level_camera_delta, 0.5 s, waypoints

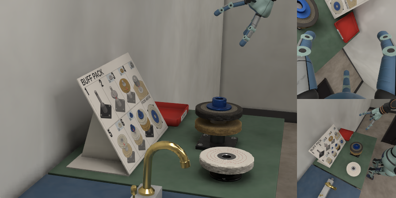R 294 224 1654, -61 76 24, -15 -41 90, 142, tips 0 -82 147, 71 41 147, -71 41 147. Base. Camera 580, 0 27 96, 100 -1 0

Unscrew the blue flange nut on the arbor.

R488513487492503495486t500512500i490494500m510494500 B500500500
